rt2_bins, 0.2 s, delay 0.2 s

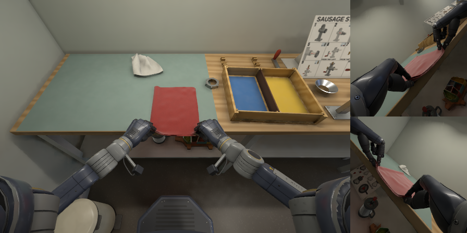R 417 -93 879, 50 33 -80, 67 44 60, 0, tips 14 39 125, 17 52 126, 6 45 63, -10 43 56, -22 42 51. L 418 93 881, 51 -33 -80, -67 44 -60, 0, tips 15 -39 126, 17 -52 126, 6 -45 63, -10 -43 56, -22 -42 51. Base. Head 0 55. Camera 104 0 1430, 57 0 -82, 0 -100 0

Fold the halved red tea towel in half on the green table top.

0 133 127 135 124 135 121 255 128 128 128 128 128 128 128 128 128 128 128 128 128 128 128 133 128 135 131 135 135 254 128 128 128 128 128 128 128 128 128 128 128 128 128 128 128 128 128 128 128 128
